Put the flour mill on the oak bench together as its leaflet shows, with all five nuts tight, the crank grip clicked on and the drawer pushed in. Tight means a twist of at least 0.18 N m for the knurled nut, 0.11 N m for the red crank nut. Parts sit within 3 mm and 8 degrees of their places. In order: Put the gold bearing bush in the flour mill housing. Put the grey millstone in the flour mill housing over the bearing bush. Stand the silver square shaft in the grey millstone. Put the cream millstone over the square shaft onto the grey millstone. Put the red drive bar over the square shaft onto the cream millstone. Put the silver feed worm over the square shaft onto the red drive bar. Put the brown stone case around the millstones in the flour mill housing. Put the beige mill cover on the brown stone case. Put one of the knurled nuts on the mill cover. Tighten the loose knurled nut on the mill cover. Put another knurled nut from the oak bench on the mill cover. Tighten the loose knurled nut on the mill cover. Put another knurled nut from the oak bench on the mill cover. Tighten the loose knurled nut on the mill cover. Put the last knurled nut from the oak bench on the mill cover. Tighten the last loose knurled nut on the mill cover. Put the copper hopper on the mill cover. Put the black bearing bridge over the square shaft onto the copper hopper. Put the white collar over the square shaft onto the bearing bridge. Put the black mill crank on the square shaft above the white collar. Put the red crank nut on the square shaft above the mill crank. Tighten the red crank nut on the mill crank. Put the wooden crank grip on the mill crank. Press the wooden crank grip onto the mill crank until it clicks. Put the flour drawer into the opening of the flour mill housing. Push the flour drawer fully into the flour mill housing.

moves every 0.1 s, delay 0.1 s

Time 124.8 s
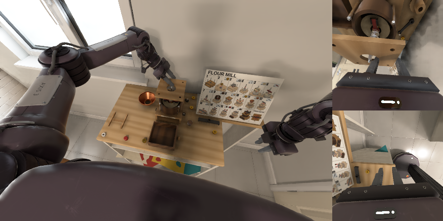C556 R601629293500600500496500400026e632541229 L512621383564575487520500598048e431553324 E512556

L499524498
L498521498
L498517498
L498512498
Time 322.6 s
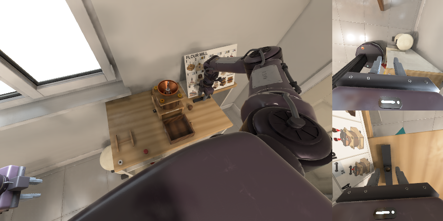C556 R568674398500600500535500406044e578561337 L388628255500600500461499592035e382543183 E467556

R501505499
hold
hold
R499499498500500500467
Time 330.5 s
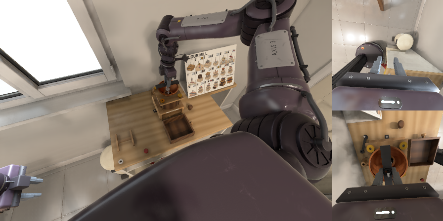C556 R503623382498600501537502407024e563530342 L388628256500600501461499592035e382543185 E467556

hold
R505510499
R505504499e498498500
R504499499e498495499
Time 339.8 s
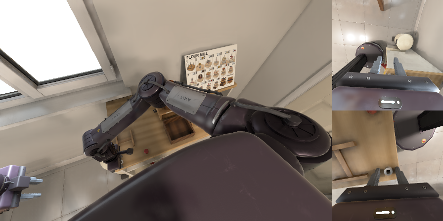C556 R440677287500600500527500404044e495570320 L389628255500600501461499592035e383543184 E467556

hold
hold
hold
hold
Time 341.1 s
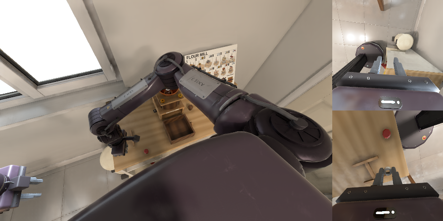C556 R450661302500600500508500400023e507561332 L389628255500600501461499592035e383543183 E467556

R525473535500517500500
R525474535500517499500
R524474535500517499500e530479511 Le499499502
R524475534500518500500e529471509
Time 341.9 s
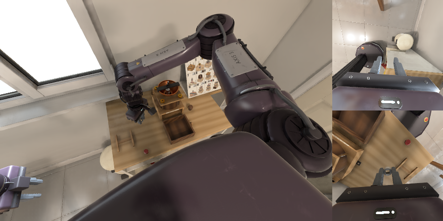C556 R470638333500600500456500410023e536542344 L389628255500600501461499592035e382543183 E467556

R523476533500518500500e522481498
R524476533500517500500e523484497
R524475533500517500500e520484496
R524474534500518500500e518484495
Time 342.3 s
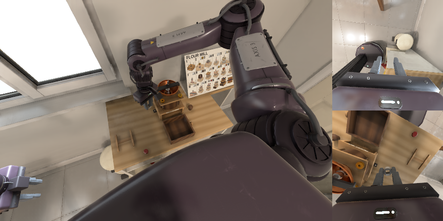C556 R480627348500600500433500426023e549533343 L389628255500600501461499592035e382543183 E467556

R525474535500517500500
R526474536500517499500e514488495
R526474536500516499500e509484494
R526475537500515500500e508486494
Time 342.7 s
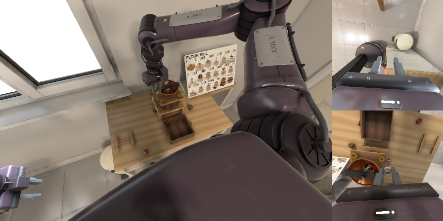C556 R492614366500600500414500449023e559526340 L389628255500600501461499592035e382543183 E467556

R525478536500513500500e505494497
R524483533500511500500e501498499
R519496526501508500500
R513508518501505499500
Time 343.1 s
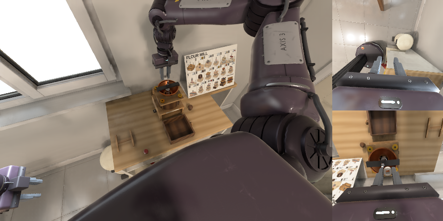C556 R502608381500600500406500465023e562524339 L389628255500600501461499592035e382543183 E467556

R507511508
R502509501
R501505498
R501501498500500501500
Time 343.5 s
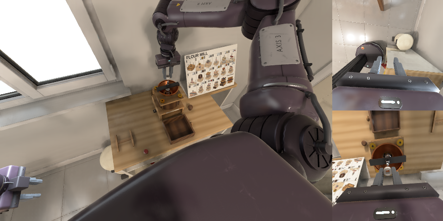C556 R503612383501600500406501467023e561526339 L389628254500600501461499592035e382543183 E467556

hold
hold
hold
hold
R500499499
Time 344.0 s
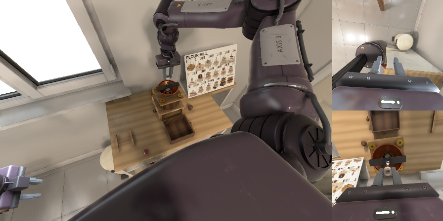C556 R503612383500600500406500467023e562526339 L389628255500600501461499592035e382543183 E467556

R500499498
hold
hold
hold
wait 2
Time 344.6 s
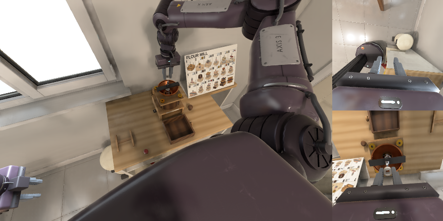C556 R503612383500600500406500467023e562526339 L389628254500600501461499592035e382543183 E467556

hold
R503502495
R504505491
R504507493500499500500
R503509496
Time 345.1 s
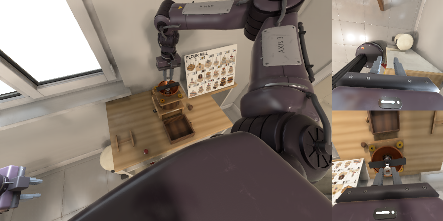C556 R504614381500600500406500466023e563526339 L389628254500600501461499592035e382543183 E467556

R501510498500500500500
R500509499
R501508499
R501508499
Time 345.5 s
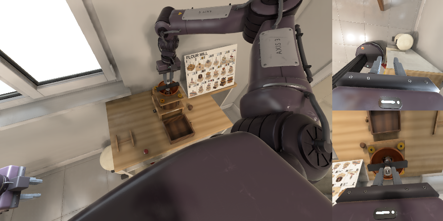C556 R504618380500600500406500466023e564529340 L389628255500600501461499592035e382543183 E467556

R501509499
R501508499
R501506498500501500500
R501505498
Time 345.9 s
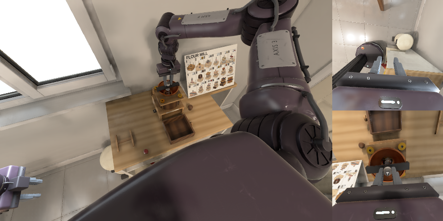C556 R504622380500600500406500466023e563530340 L389628254500600501461499592035e382543183 E467556

R501503499
hold
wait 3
R501501499500500500515
R501501499500500500512
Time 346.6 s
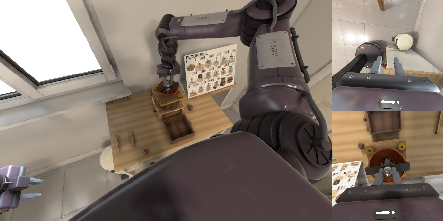C556 R504623380500600500406500467023e563531341 L388628255500600501461499592035e382543183 E467556

hold
hold
hold
hold
R501495499
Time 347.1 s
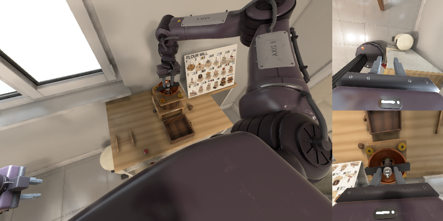C556 R504623380500600500406500467035e563531341 L389628255500600500461499592035e382543183 E467556

R501490499
R501483499e497491498
R501476499e498488497
R500472499500498500500e498488497
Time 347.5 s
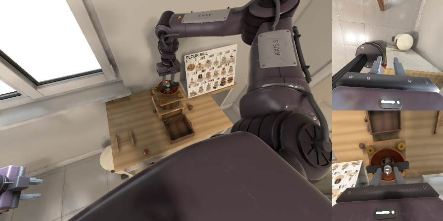C556 R504619380500600500406500467035e563529340 L389628254500600501461499592035e382543183 E467556

R501471499500494500500e497488497
R501475499500489500500e496489497
R501482499500486500500e494491498
R501487499500484500500
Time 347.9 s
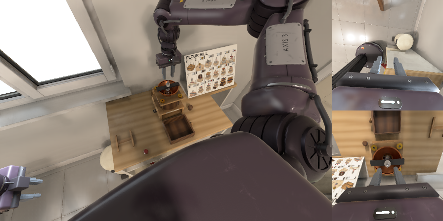C556 R504607380500600500409500458035e564524338 L389628254500600501461499592035e382543183 E467556

R501488499500483500500
R501492499500484500500
R501497499500485500500
R501501499500487500500
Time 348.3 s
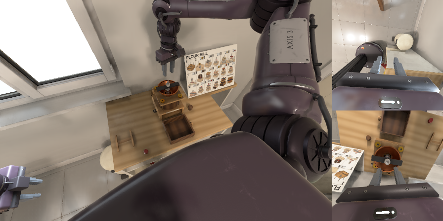C556 R504602380500600500424500435035e564521337 L389628255500600501461499592035e382543183 E467556

R501505499500490500500
R501507499500493500500
R501506499500496500500
R502504499501498500500
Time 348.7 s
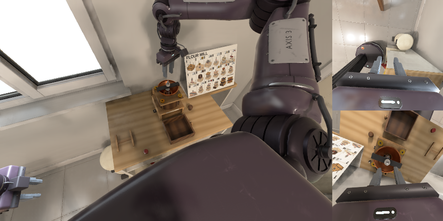C556 R504604380500600500434500425035e563521337 L389628255500600501461499592035e382543183 E467556

hold
R501500499500500500500
hold
hold
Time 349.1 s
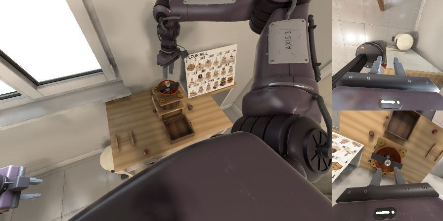C556 R504605380500600500435500424035e563522338 L389628255500600501461499592035e382543183 E467556

B499497503
B495490511
B490479523
B486468534
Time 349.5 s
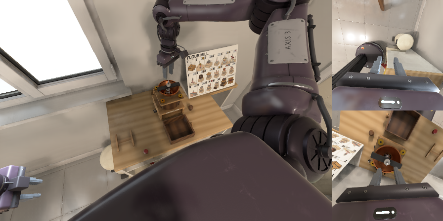C556 R504606380501600500435501424035e565522337 L389628254500600500461500592035e384543183 E467556

B482459544
B479452552
B477446559
B476443562
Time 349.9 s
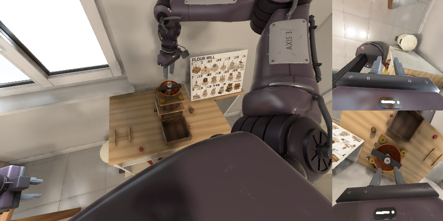C556 R505605380500600500435500424035e565522340 L389628255500600501461499592035e387543181 E467556

B476442563
B476444562
B477447559
B480452553
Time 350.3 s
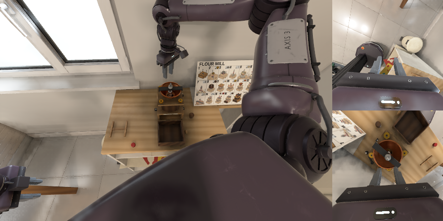C556 R504605380500600500435500424035e563522338 L388628255500600501461499592035e382543183 E467556

B483459544
B486468535
B490479524
B495490512
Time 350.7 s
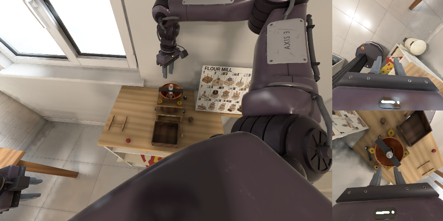C556 R503606381500600500435500424035e561522338 L388628255499600500461499592035e382543182 E467556

hold
hold
hold
hold
